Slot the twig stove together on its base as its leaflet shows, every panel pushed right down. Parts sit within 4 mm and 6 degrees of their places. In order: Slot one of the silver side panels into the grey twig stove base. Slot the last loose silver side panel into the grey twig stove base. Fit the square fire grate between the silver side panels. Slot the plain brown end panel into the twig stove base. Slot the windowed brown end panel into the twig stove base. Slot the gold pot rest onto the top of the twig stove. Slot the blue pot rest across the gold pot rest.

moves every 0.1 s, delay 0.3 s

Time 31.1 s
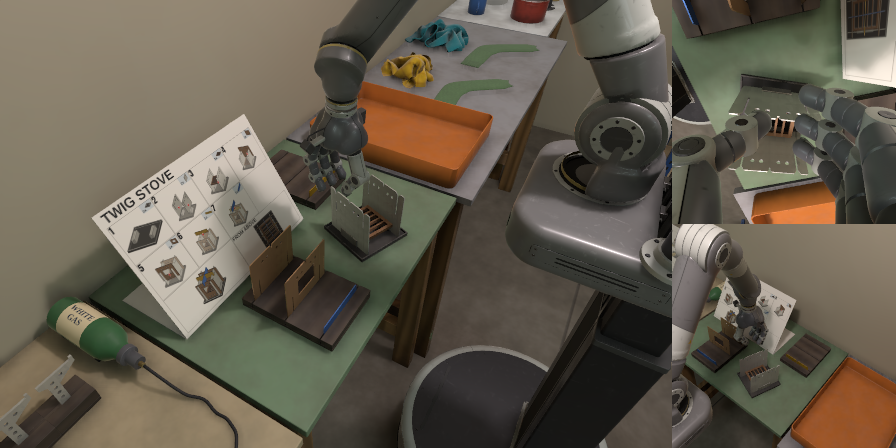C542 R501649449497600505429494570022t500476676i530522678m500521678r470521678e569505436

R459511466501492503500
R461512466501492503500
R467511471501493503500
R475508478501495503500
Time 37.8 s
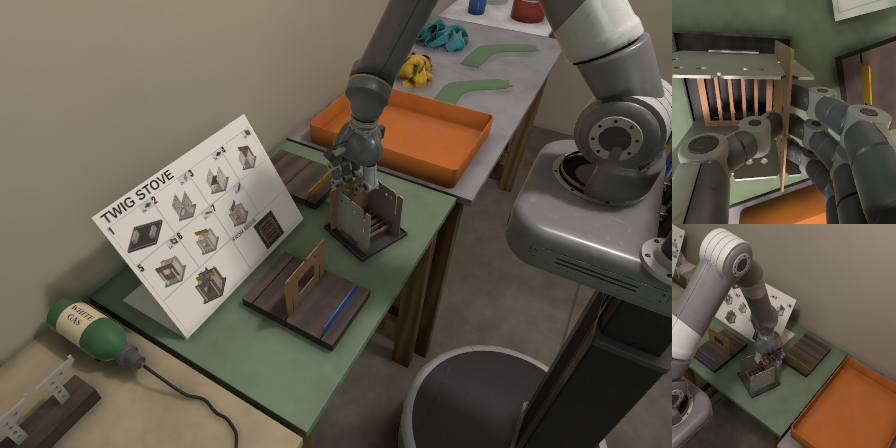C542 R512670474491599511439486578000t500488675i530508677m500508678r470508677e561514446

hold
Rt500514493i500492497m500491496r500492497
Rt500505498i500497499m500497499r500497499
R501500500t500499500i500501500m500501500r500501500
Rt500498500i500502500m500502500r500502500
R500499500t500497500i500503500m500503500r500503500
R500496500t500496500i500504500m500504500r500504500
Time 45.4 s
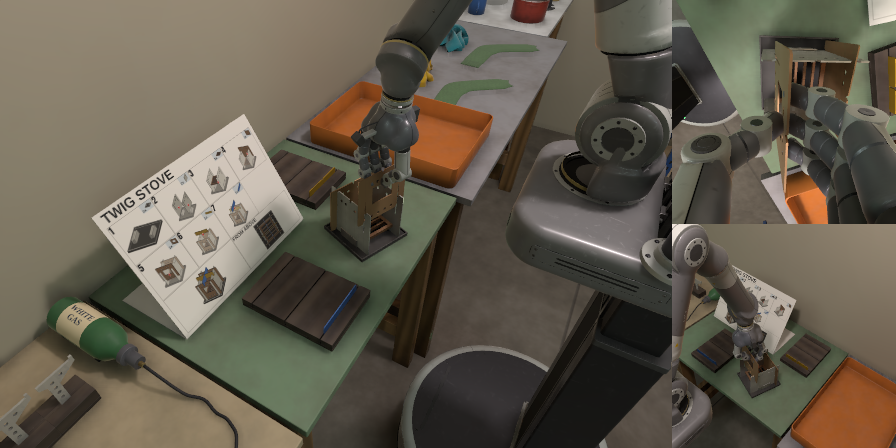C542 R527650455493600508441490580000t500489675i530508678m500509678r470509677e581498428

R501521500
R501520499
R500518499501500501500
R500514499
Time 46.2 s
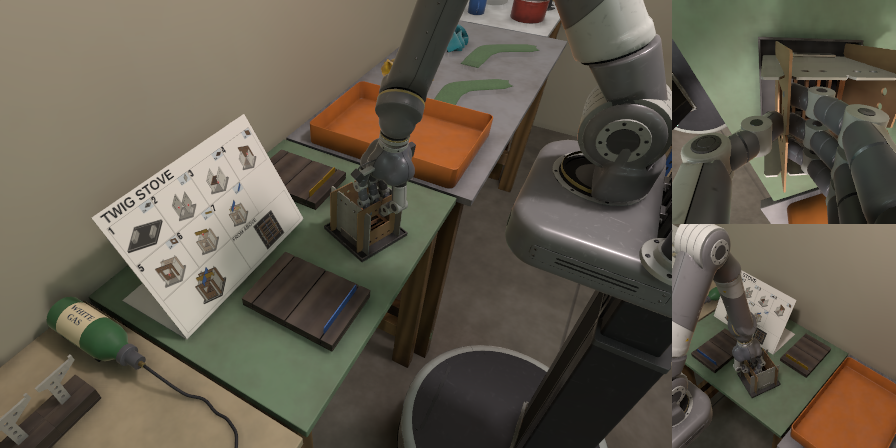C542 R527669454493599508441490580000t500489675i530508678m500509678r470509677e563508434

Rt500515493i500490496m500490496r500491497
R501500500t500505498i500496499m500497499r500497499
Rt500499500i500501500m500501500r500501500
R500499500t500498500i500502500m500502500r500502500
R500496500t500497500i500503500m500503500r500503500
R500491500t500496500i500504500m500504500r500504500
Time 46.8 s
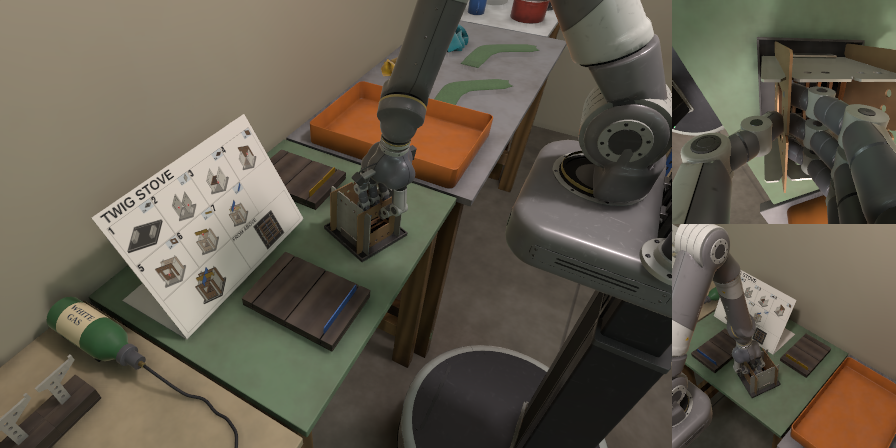C542 R527670454492599509441488580000t500489675i530508679m500509678r470510677e562509433

R500480500t500489500i500512499m500511500r500511500
R500470502t500491500r500508500e530483497
R496467507500499500500t500493500m500507500e532484500
R490470514499497499500i500503500
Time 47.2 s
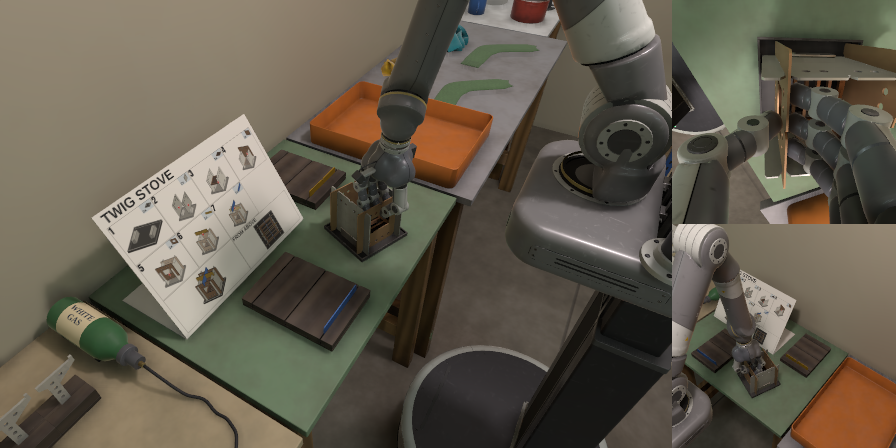C542 R527669454492599509441488580003t500486676i530511679m500512678r470513678e564507432

R481480525499494499500r500501501
R475491534499492499500
R471498539498492498500
R469501542498491498500
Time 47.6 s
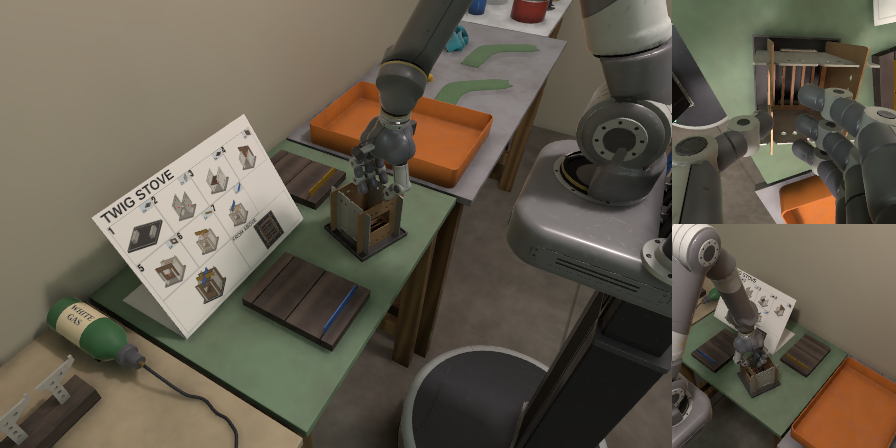C542 R525655457492599509439488579021t500477676i530522678m500521678r470521678e576501432

R469504542499490499500
R470508542500491499500
R471514540500491499500
R472521538499492499500
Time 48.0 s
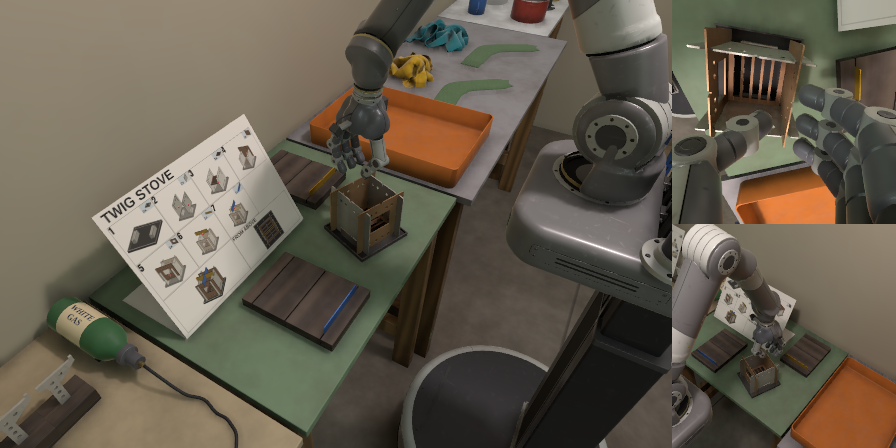C542 R513653473494600505429492570022t500477676i530522678m500521678r470521678e573507443

R474526537500492500500
R477529533500493500500
R483531525500495500500
R488530517501496500500
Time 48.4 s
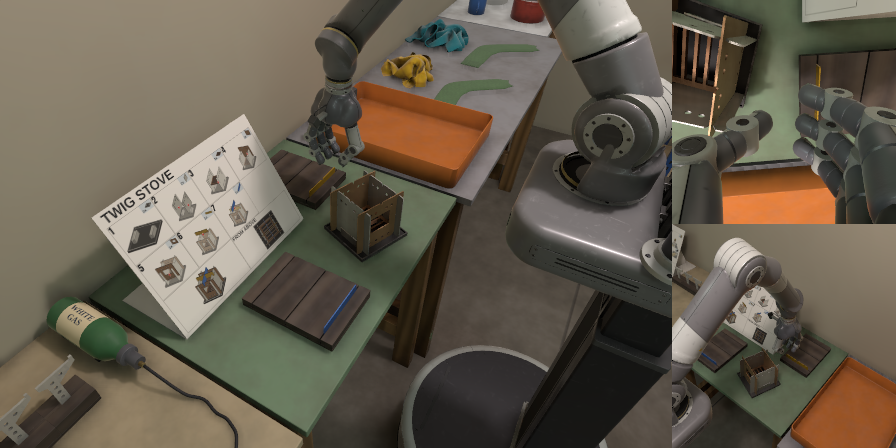C542 R500659491496600503420495560022t500477676i530522678m500521678r470521678e564519458

R494524508
R498517502
R500510500
R500505500
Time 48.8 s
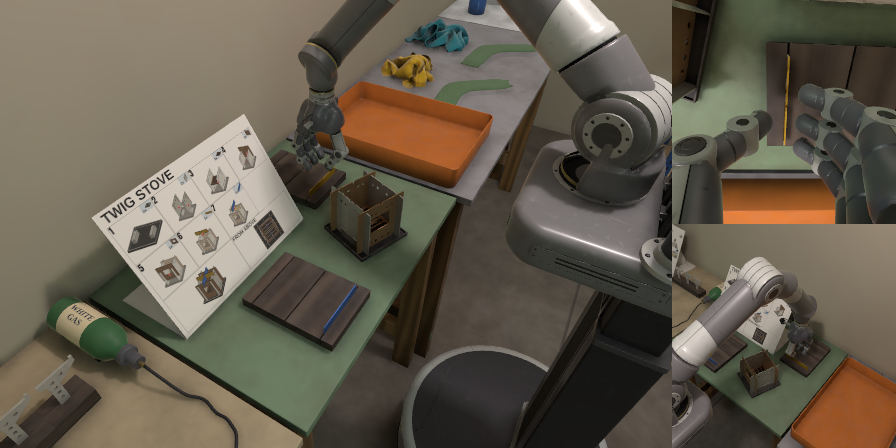C542 R491672503497600501415497552022t500477676i530522678m500521678r470521678e556535467

R500502499
hold
hold
hold
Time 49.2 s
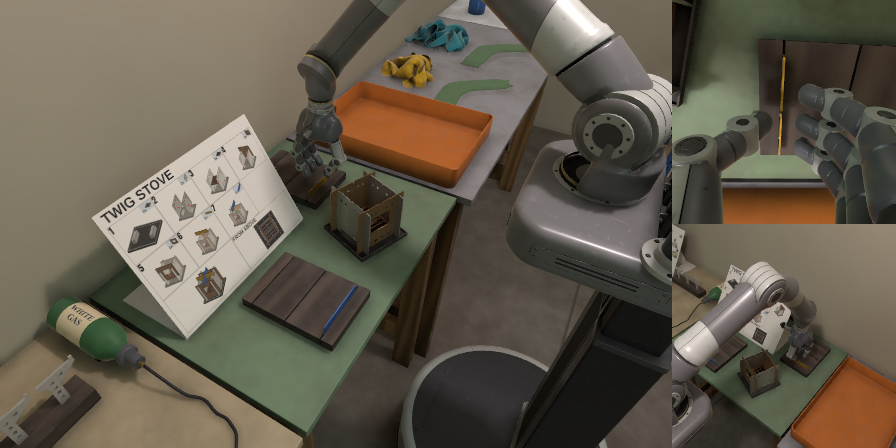C542 R491678504497600502415496552022t500477676i530522678m500521678r470521678e554538469

R500505500t500504500i500496500m500495500r500495500
R500511500t500505500i500495500r500494500
R500515500i500495500m500494500r500494500
R500516500t500505500i500495500m500494500r500494500
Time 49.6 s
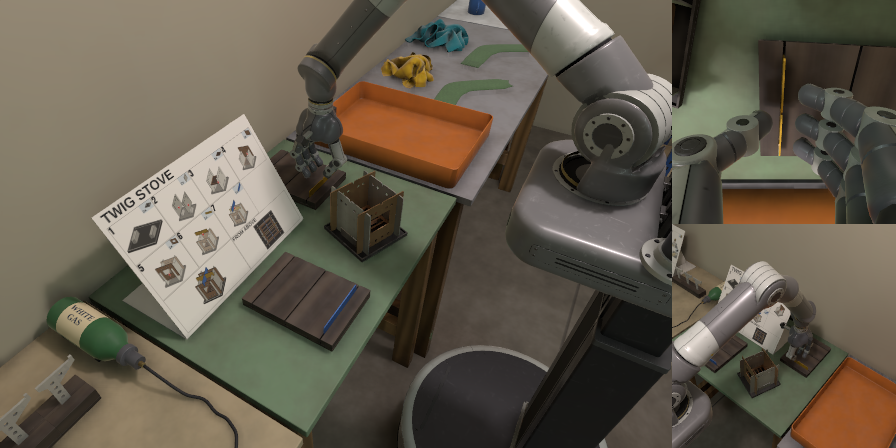C542 R491678504496600502415496552022t500477676i530522678m500521678r470521678e554538468

R500514500t500505500i500495500m500494500r500494500
R500510500t500505500i500495500m500494500r500494500
R501506500t500505500i500495500m500494499r500494499
R501502500t500505500i500495500m500495499r500495499
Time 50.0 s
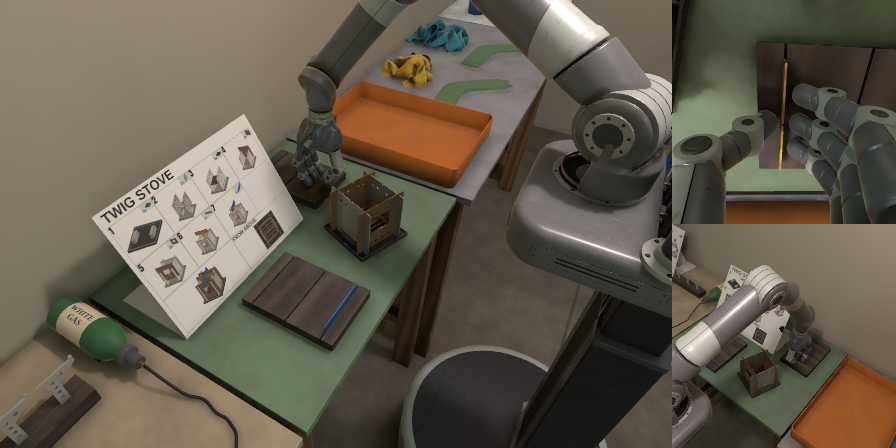C542 R491685503497600502415496552009t500482676i530516678m500514678r470514679e552542470

Rt500505500i500495500
R500500500t500504498i500499499r500497499
Rt500512494i500495497m500493497r500493497
R500497500t500519489i500491495m500489495r500488495
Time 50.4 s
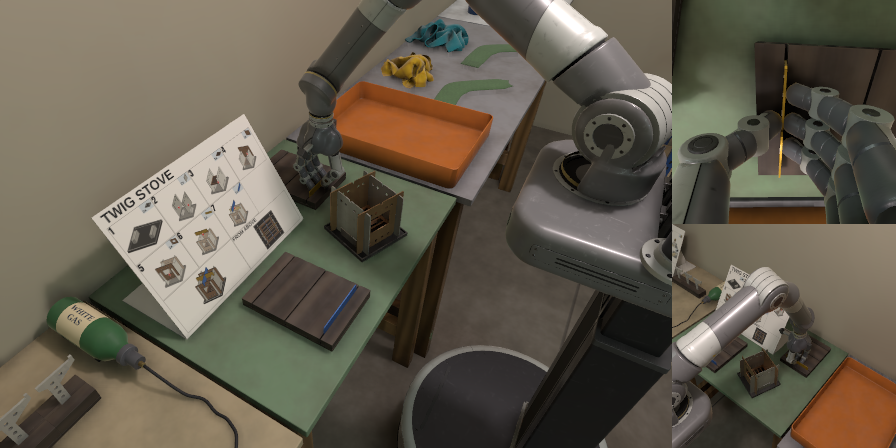C542 R491687504496600502415496552000t500486676i530510678m500509678r470509678e551544470

R500491500t500520489i500490495m500488494r500487494
R501477499t500520490i500490496m500488495r500487494
R502464498m500488495
R505455492500502501500
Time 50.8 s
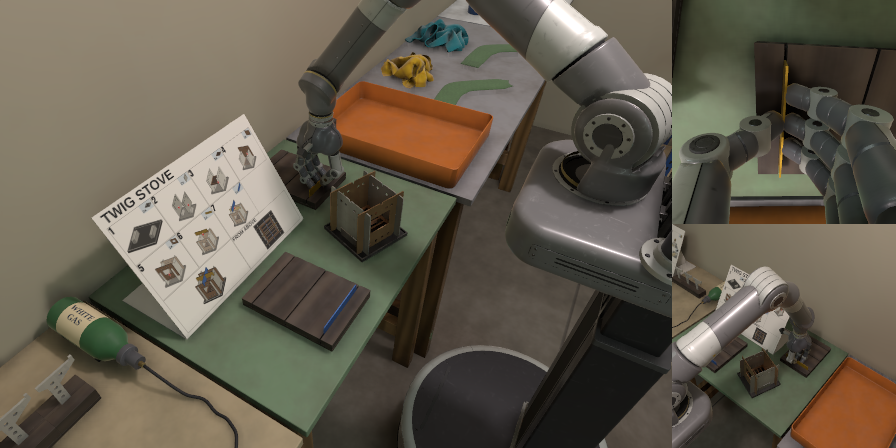C542 R491686504496600502415496552000t500489675i530509677m500508678r470508678e551544470

R510452484500504501500e521462484
R515454477500506500500
R519459471500508500500
R523467464500509501500
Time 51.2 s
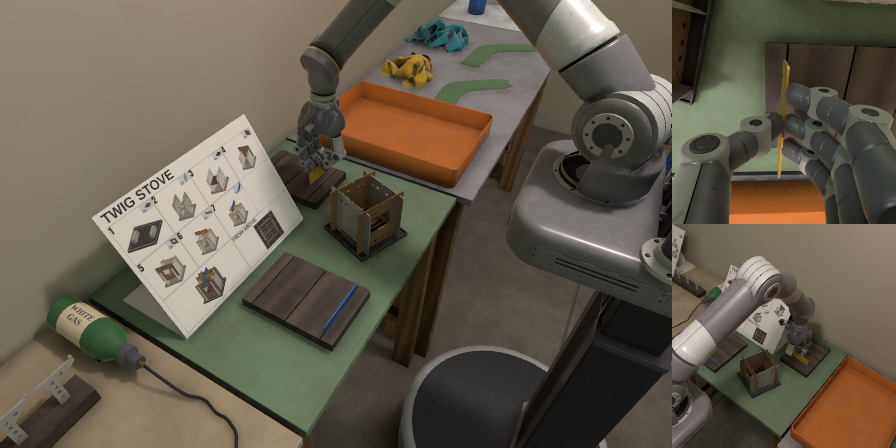C542 R493669501495600503416494554000t500489675i530509677m500508678r470508678e556533466

R526475459501510501500
R528486456501511501500
R529496455501512501500
R527504458500511500500
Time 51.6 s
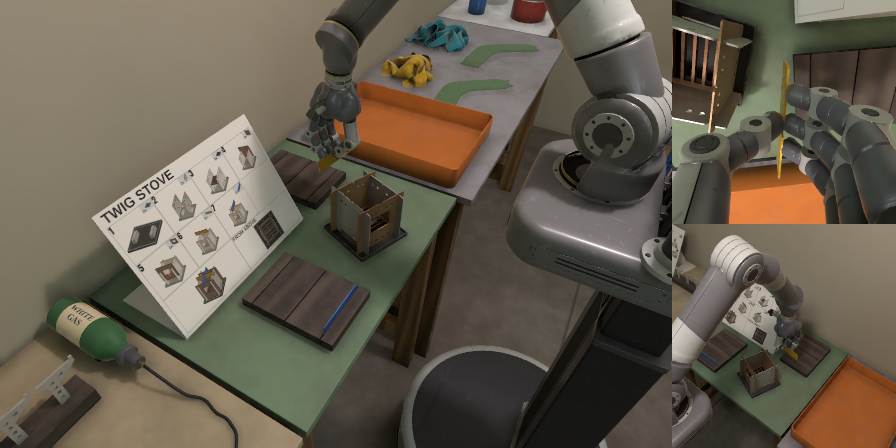C542 R502653487494600505423492563000t500489675i530509677m500508678r470508678e567515454

R524507463500509500500
R516507474501506500500
R509504486500504500500
R504502495
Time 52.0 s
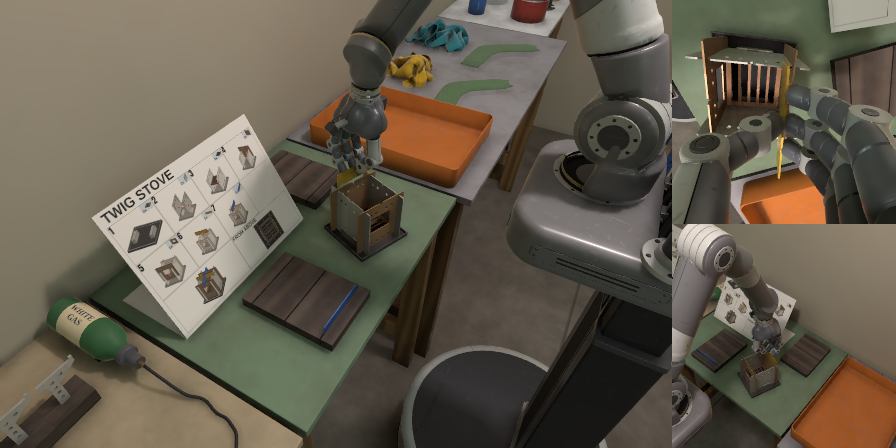C542 R514651468493599508435489575000t500489675i530509677m500508678r470507678e573504439

hold
R500500500
hold
hold
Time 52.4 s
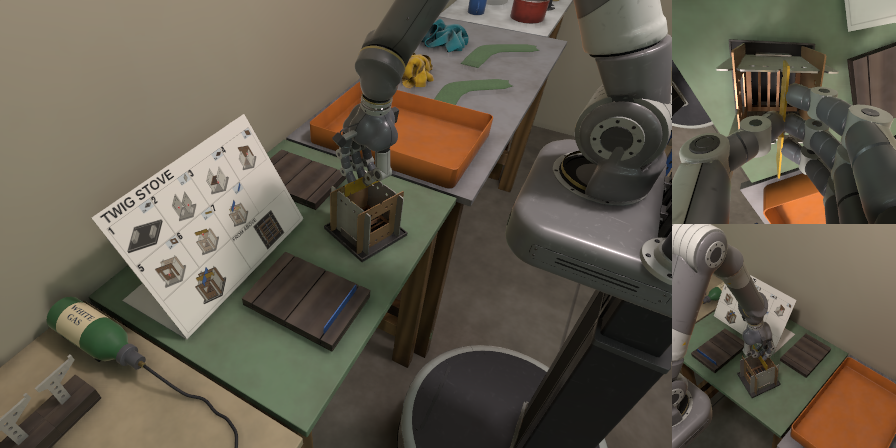C542 R518653463493599509439489579000t500489675i530509677m500508678r470507678e574503434

hold
R500504500500499500500
R500509500500498499500
R500511500500498499500
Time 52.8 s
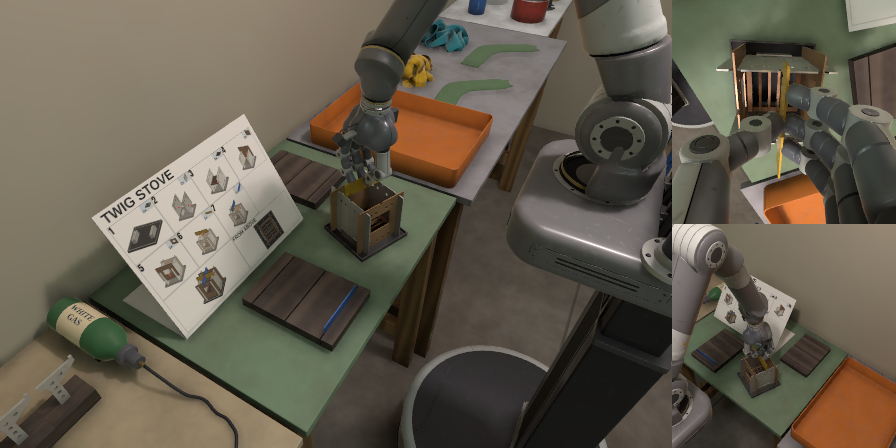C542 R518653463493599508439489579000t500489675i530509677m500508678r470507678e574503435

R499510500
R500509500
R500508500
R500507500
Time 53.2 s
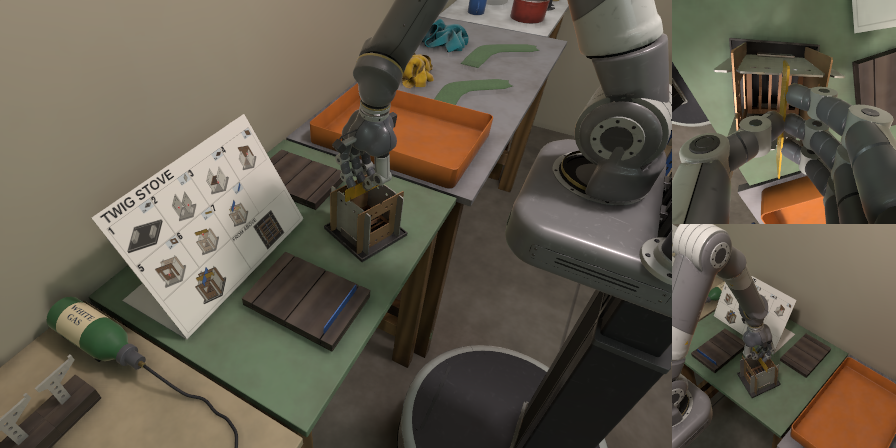C542 R518657462494599508437490577000t500489675i530509677m500508678r470507678e571504436

R500506500
R500504500
hold
hold
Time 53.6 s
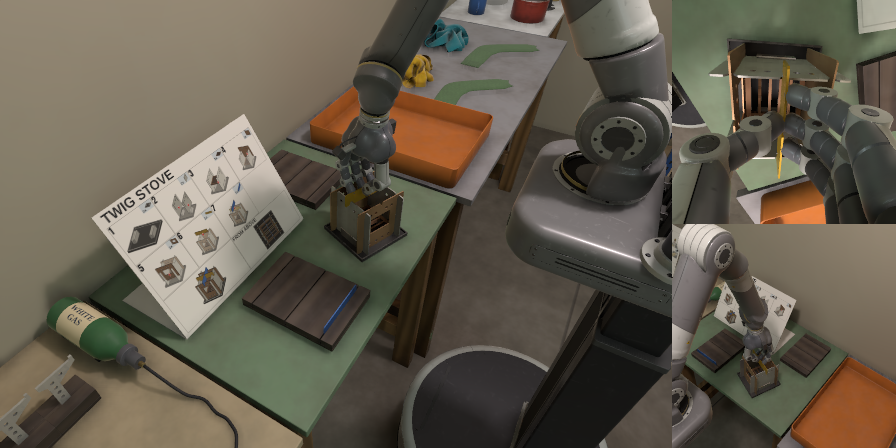C542 R518661462494599508437490577000t500489675i530509677m500508678r470507678e568506437

Rt500510496i500495498m500494498r500494498
R500500500t500501500i500499500m500499500r500499500
Rt500498500i500502500m500501500r500501500
Rt500497500i500503500m500503500r500503500
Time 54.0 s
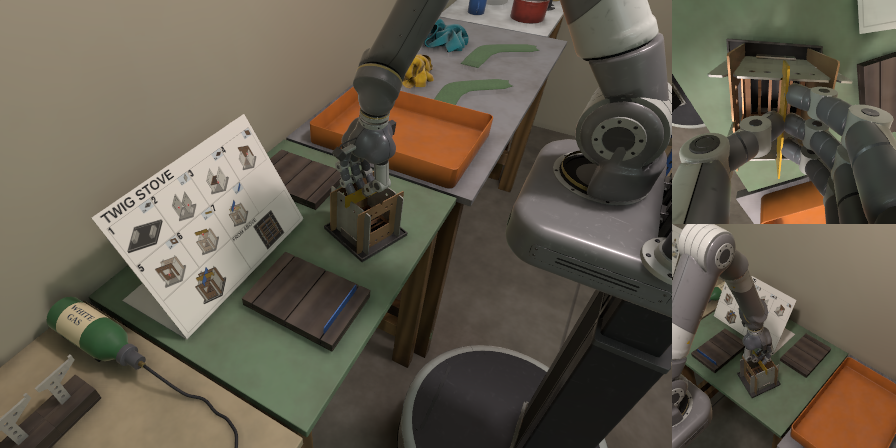C542 R517661462494599508437490577000t500489675i530509678m500508678r470508678e567507437

R500499500t500497499i500504499m500504499r500504499
R500496500t500492500i500508500m500510500r500510500
R501489500t500490500i500509500m500510500r500511500
R500483498t500492501i500507501
R498480492500499500500m500504500
R496481484500497500500
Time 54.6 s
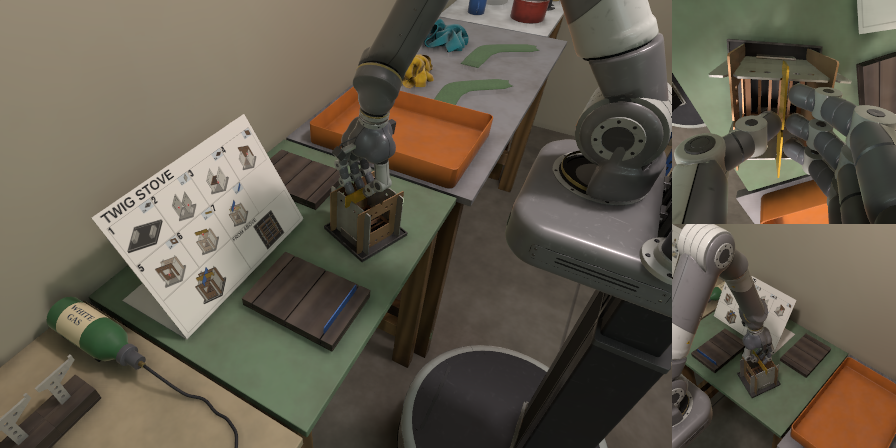C542 R517660462494599508437489577006t500484675i530514677m500513677r470512678e568506437

R493486471499495499500i500501500
R490492459499494499500
R488499453499494499500
R488505451499493499500
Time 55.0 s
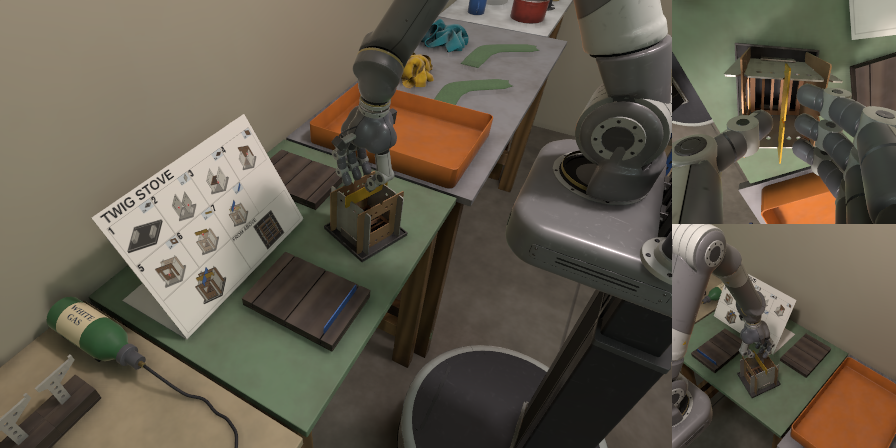C542 R517652459493599508436489576021t500477676i530521678m500521678r470521678e574502433

R488512452499492499500e484506491
R488518453498493499500
R489523455498494499500
R490526457499493499500
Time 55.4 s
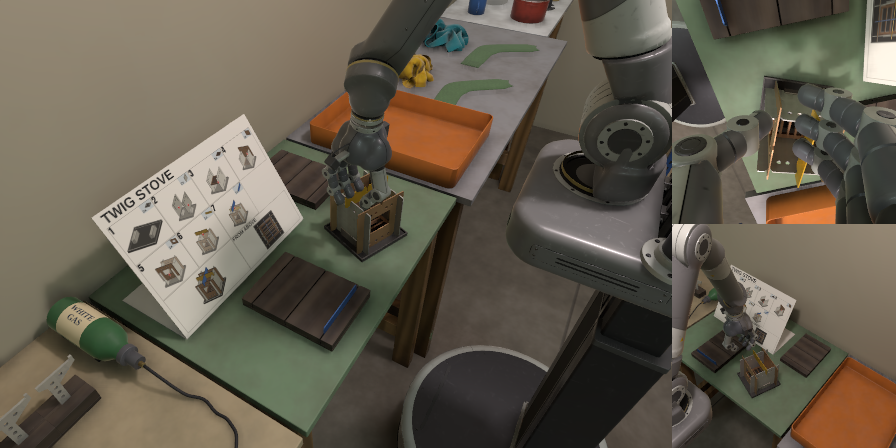C542 R512651439494600507428491569021t500477676i530521678m500521678r470521678e572501425

R490529458499493499500
R490529459499494500500
R490529460499494500500
R491526462499495500500
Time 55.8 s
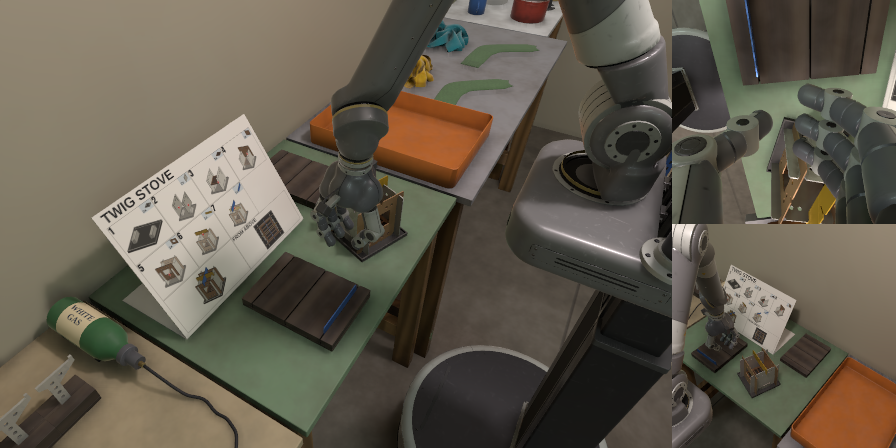C542 R507661418495600504421494561021t500477676i530521678m500521678r470521678e560507420

R494520472499496500500
R496514482499497500500
R498508492
R499503498
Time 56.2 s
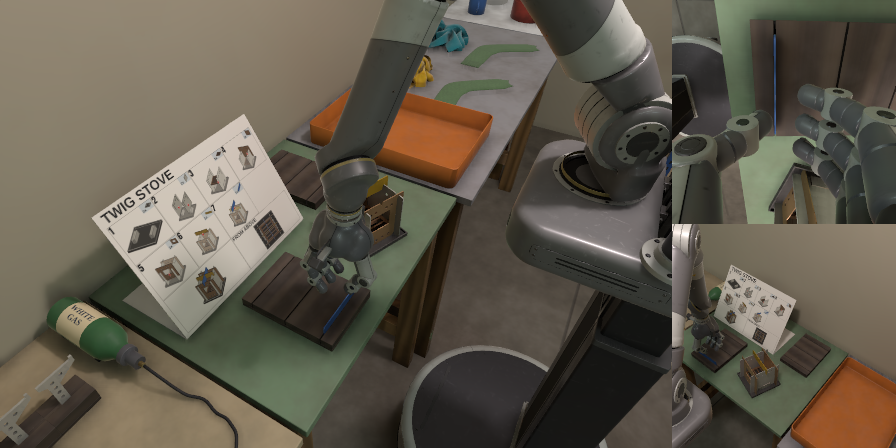C542 R503674400496600503416495554021t500477676i530521678m500521678r470521678e547516411

hold
hold
R501505501t500504500i500496500m500496500r500496500
R501511501t500505500i500495500r500495500
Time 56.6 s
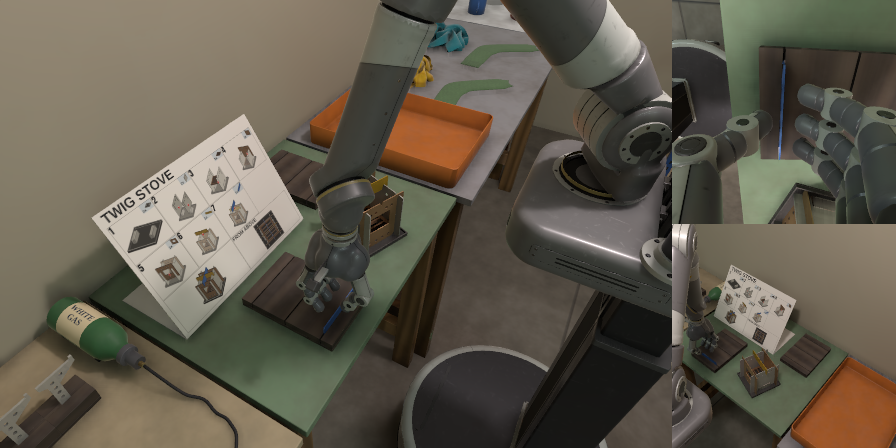C542 R501678395497600502414496552021t500477676i530521678m500521678r470521678e543519408

R500515500m500496500
R500516500t500505500i500495500m500496500r500495500
R500514501t500505500i500495500m500496500r500495500
R500510501t500505500i500495500m500496500r500495500
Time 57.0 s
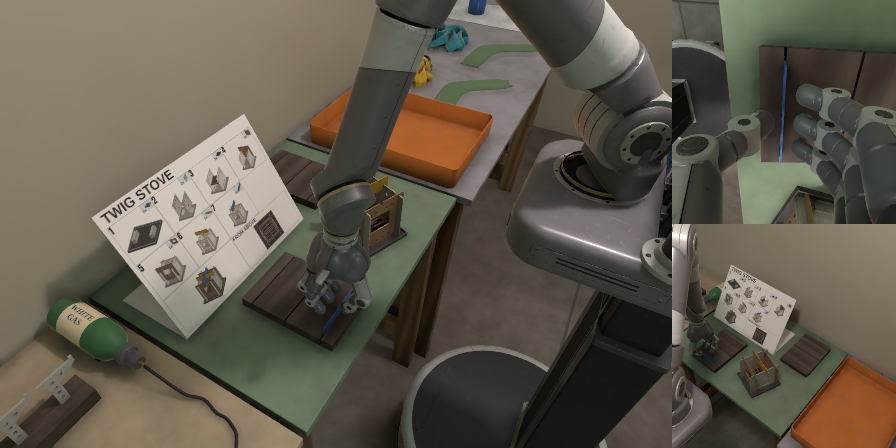C542 R502680396497600502415496552017t500479676i530519678m500519678r470519678e542521407

R500505500t500505500i500495500m500495500r500495500
Rt500505500i500495500m500495500r500495500
Rt500505500i500495500m500495500r500495500
Rt500499500m500495500r500499500
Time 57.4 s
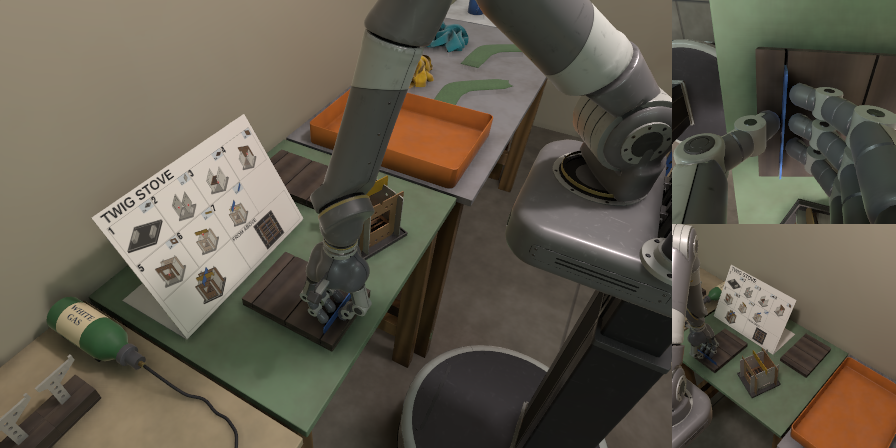C542 R502687396497600502415496552007t500484676i530513678m500514678r470513678e538525406

Rt500505498i500497499m500498499r500497499
R500500500t500514493i500494496m500495497r500493496
R500498500t500522489i500490495m500492496r500489495
R500492500t500522489i500489495m500491496r500489495
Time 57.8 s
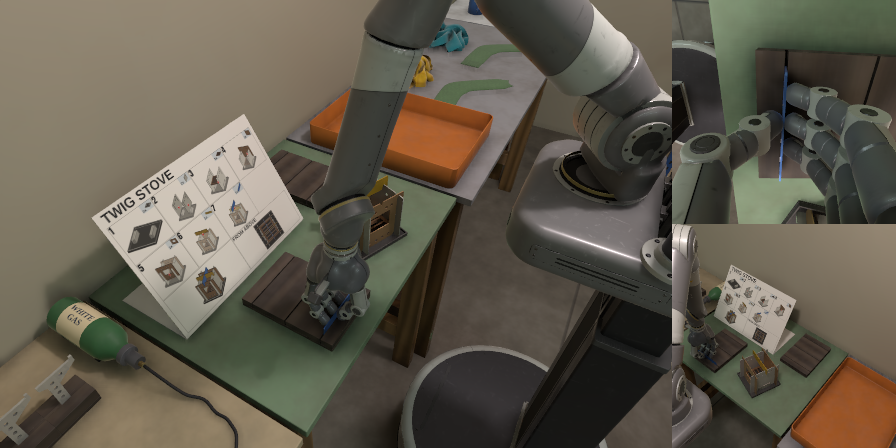C542 R502687396496600502415496552000t500487676i530509679m500510678r470510679e538525406

R501486501m500490496
R501478502500499500500i500488495
R502471504501497500500r500488495
R504464512501494500500
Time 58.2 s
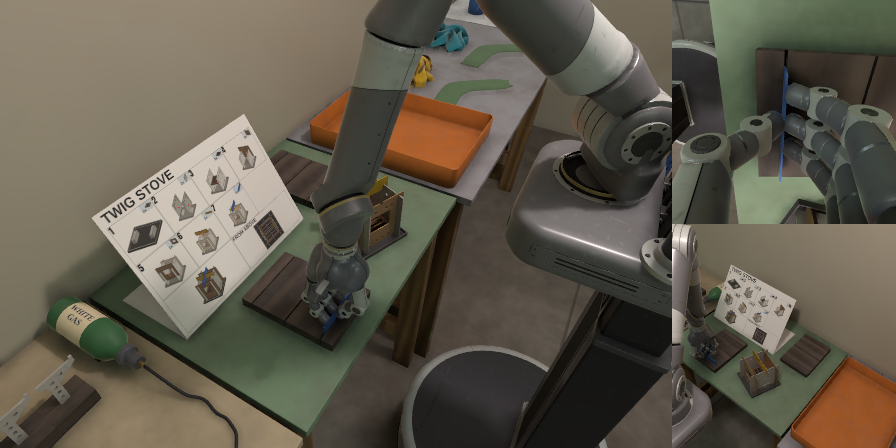C542 R501685396496600502414496552000t500489675i530509678m500509677r470509678e539524406

R506460520500490500500
R509459527500486500500
R510460532500483501500
R510463533500482501500
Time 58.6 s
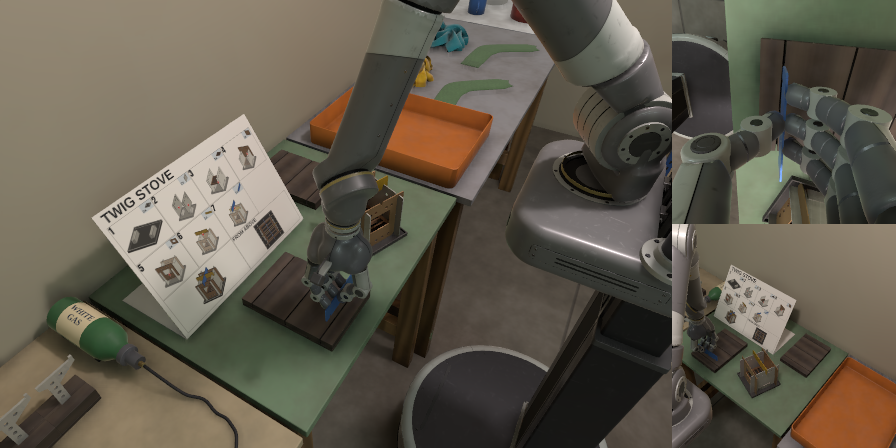C542 R502673398496600503412495547000t500489675i530509678m500509677r470509678e548515410

R511468534500482500500
R511476536500482500500
R511483535500482500500
R511490535500482500500
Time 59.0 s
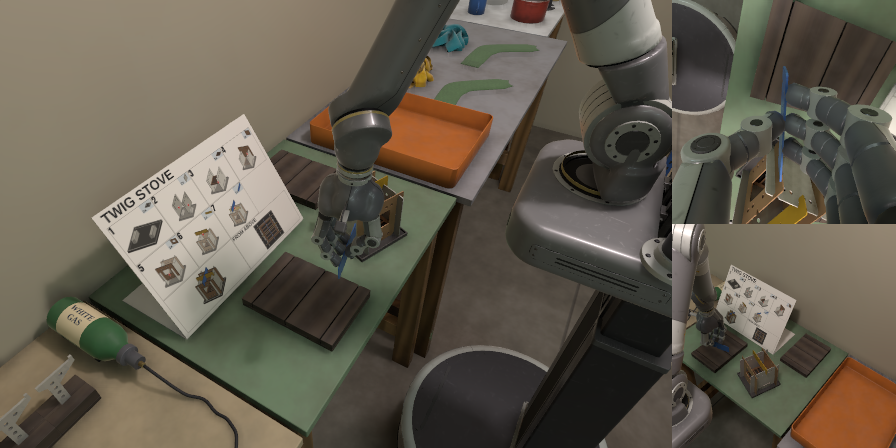C542 R506655411493600502403493524000t500489675i530509678m500509677r470509678e565504421

R511495535500482500500e516499521
R511499535500482500500
R510500535500482501500
R510500535500482501500
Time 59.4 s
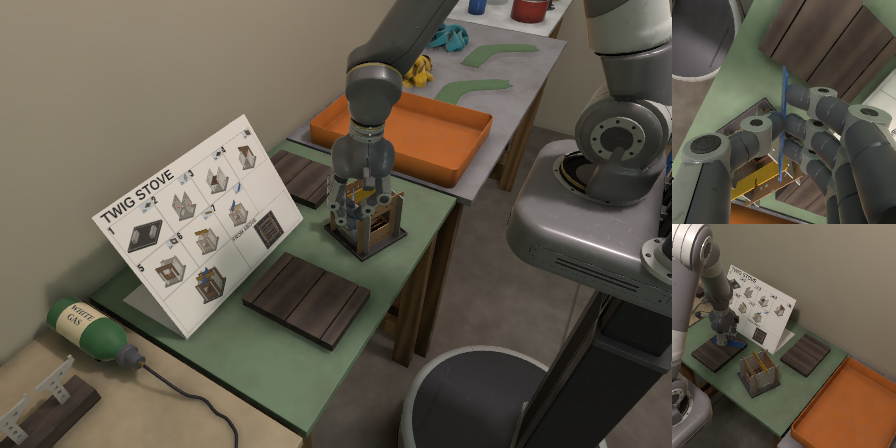C542 R511647427492600500400492496000t500489675i530509678m500509677r470509678e578500429

R511500535500482501500
R511501535500482501500
R511503533500483501500
R509505529500485500500
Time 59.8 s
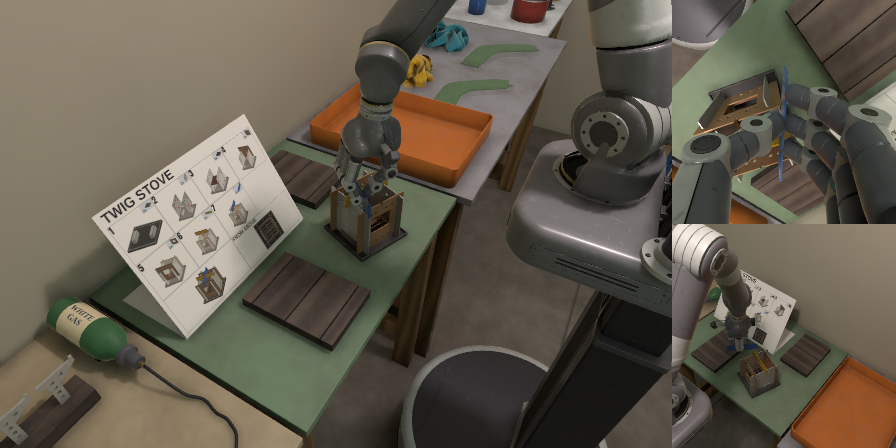C542 R516646442491600497405490469000t500489675i530509678m500509677r470509678e584500439

R507506523500488500500
R504505514500492500500
R502503507500496500500
hold
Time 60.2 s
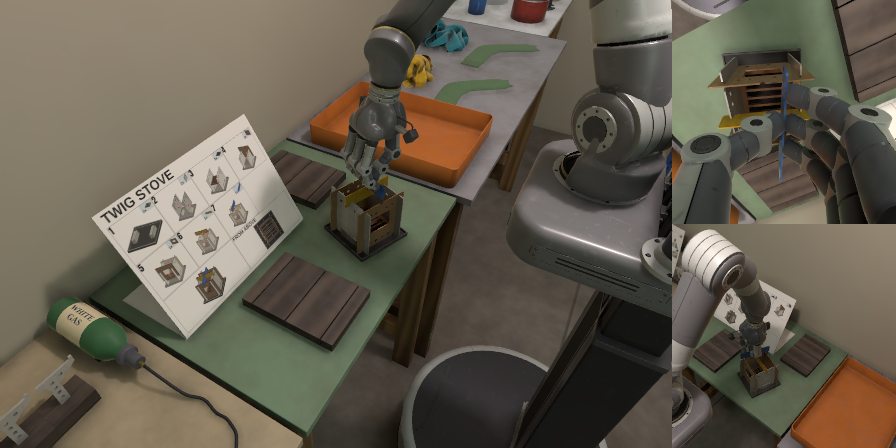C542 R521648457491599494417489445000t500489675i530509678m500509677r470509678e589503448

R500500500
hold
hold
R500504500501500499500
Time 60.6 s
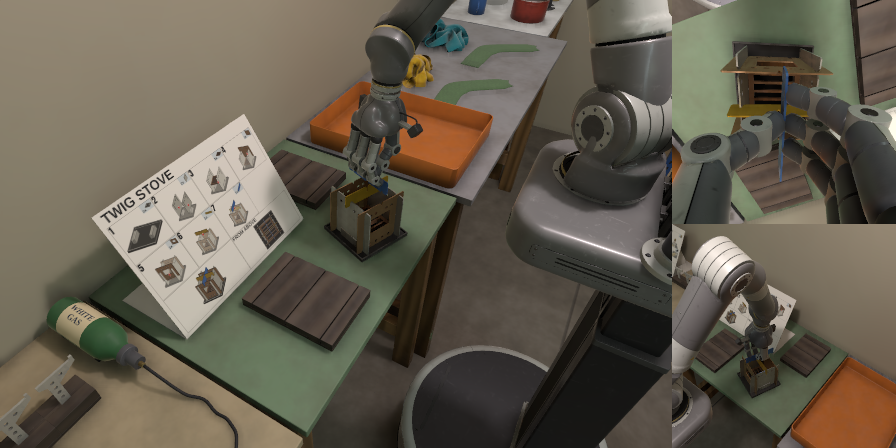C542 R522649461491599493422489439000t500489675i530509678m500509677r470509678e589504452

R499510500502500498500
R499512500
R500512500
R501511500
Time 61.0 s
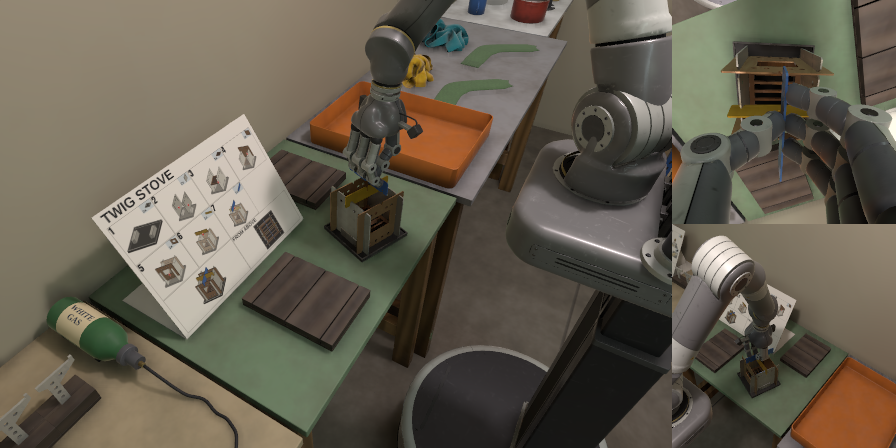C542 R522650461492599494421490439000t500489675i530509678m500509677r470509678e589505452

R500511499
R500511500
R500510500
R500508500
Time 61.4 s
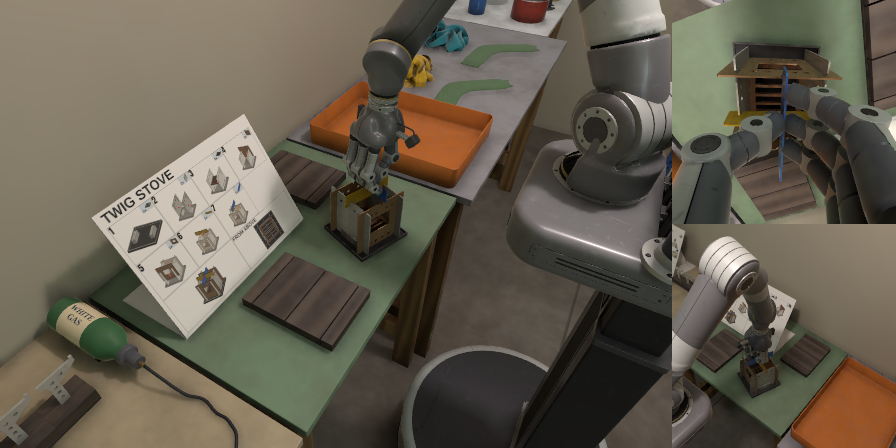C542 R522655461493600495421491439000t500489675i530509678m500509677r470509678e584507454

R500507500
R500504500
hold
hold
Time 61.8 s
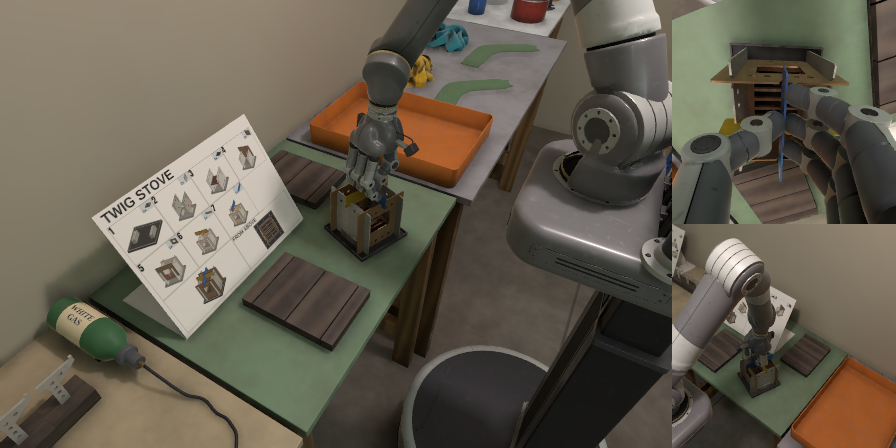C542 R522660461493600495421491439000t500489675i530509678m500509677r470509678e581509456

R500500500t500515493i500491496m500493497r500491496
Rt500505498i500497499m500497499r500497499
Rt500499500i500501500m500501500r500501500
R500499500t500498500i500502500m500502500r500502500
R500497500t500497500i500503500m500503500r500503500
R500492500t500496500i500504500m500504500r500504500
R500480500t500489500i500510500m500510500r500510500
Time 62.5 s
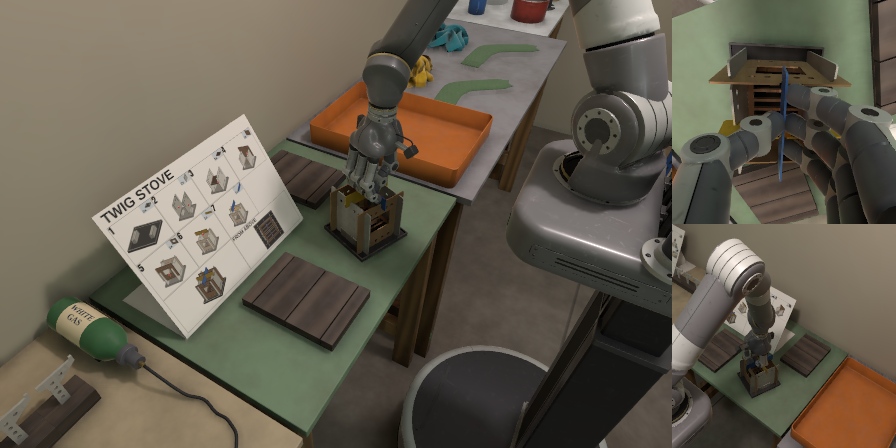C542 R522661461493600495421491439000t500488675i530510678m500510678r470509678e581510457

R501468499t500496500i500504500m500504500r500504500
R504458498t500490500i500510500m500510500r500510500
R507453496500500499500t500484500i500516500m500516500r500516500
R514458492501500498500t500477500i500523500m500519500r500518500
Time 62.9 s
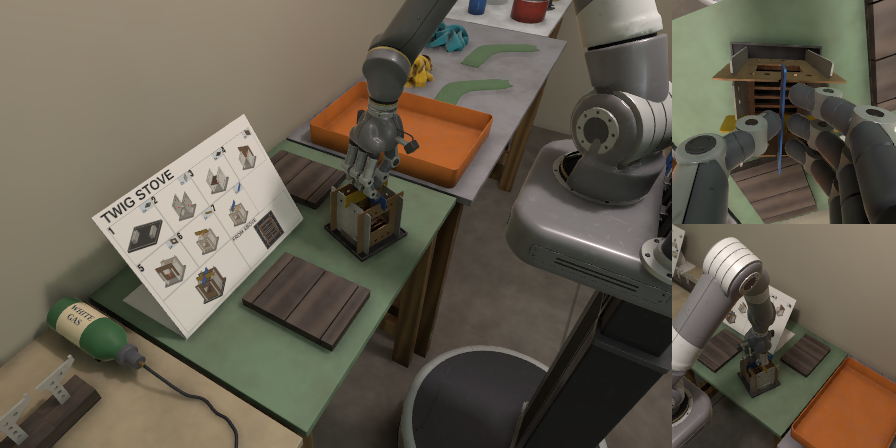C542 R521656461493600495421491439008t500483676i530515678m500515678r470514678e584507454

R519466488501500497500t500472500i500525500m500522501r500521501
R517479489501500497500i500520500m500521500r500521500
R510491493m500515500
R504498497
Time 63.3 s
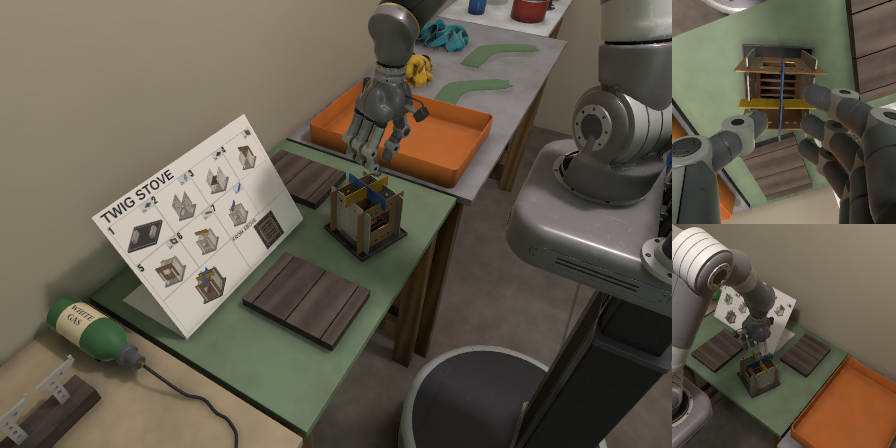C542 R525637459494600496421493439039t500468676i530531678m500530678r470530678e595498440

Rm500503500
hold
hold
hold
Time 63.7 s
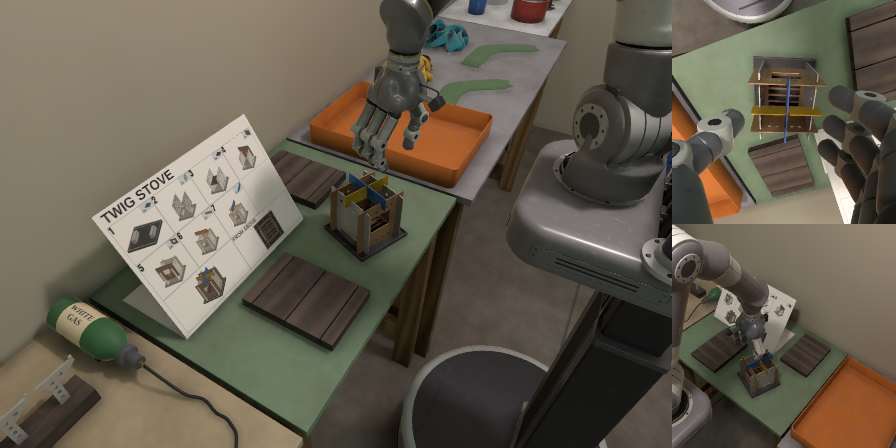C542 R530631456496600498421495439078t500449676i530550678m500550678r470549678e599494430

hold
hold
hold
hold
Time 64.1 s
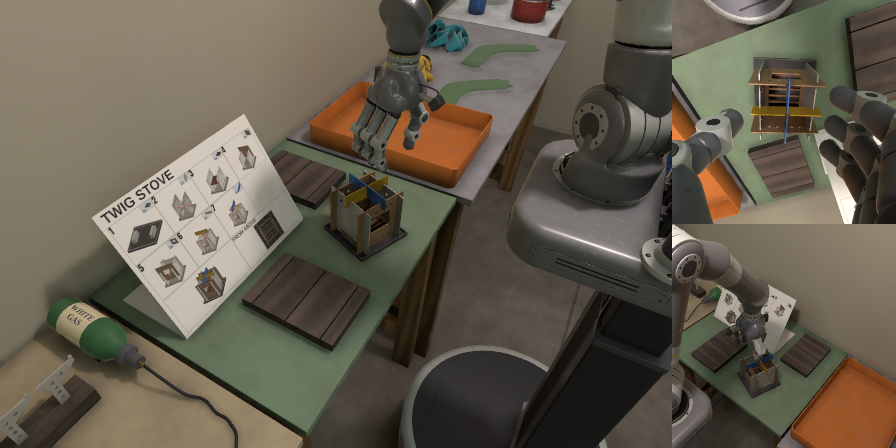C542 R530631456496600497421495439079t500448676i530550678m500550678r470550678e599494430

hold
hold
hold
hold
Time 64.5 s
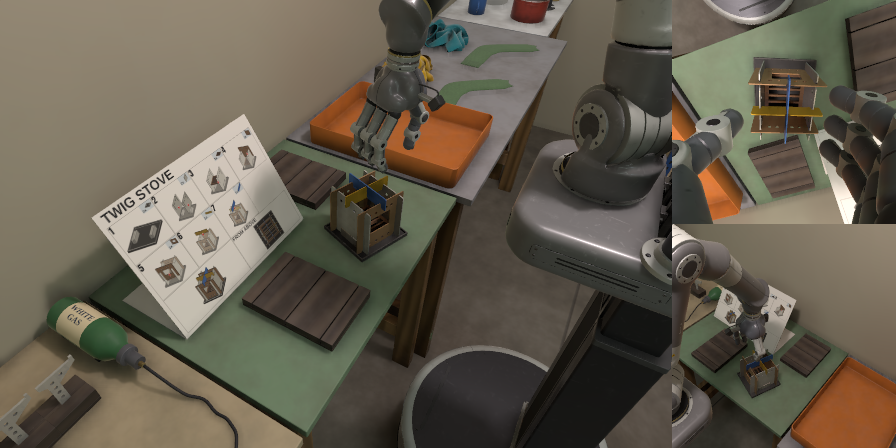C542 R530631456496600497421495439079t500448676i530550678m500550678r470550678e599494430

done
